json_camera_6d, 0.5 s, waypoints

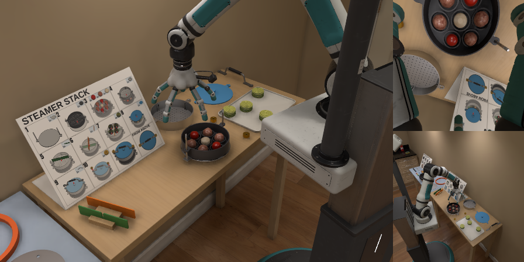R -41 -83 1360, 2 82 58, -93 23 -30, 158, tips 0 -108 135, 101 -33 136, 63 87 135, -63 87 135, -101 -33 136. Base. Camera 1763, -2 -81 -58
{"arm": {"position": [-0.041, -0.083, 1.360], "rotation": [0.374, 0.532, -0.760, -0.927, 0.229, -0.296], "gripper": 0.158, "thumb": [0.000, -0.108, 0.135], "index": [0.101, -0.033, 0.136], "middle": [0.063, 0.087, 0.135], "ring": [-0.063, 0.087, 0.135], "little": [-0.101, -0.033, 0.136]}, "base": [0.000, 0.000, 0.000]}

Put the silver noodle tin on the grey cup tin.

{"arm": {"position": [-0.063, -0.153, 1.384], "rotation": [0.419, 0.523, -0.743, -0.908, 0.257, -0.331], "gripper": 0.158, "thumb": [0.000, -0.108, 0.135], "index": [0.103, -0.034, 0.135], "middle": [0.064, 0.087, 0.134], "ring": [-0.063, 0.088, 0.134], "little": [-0.102, -0.034, 0.135]}, "base": [0.000, 0.000, 0.000]}
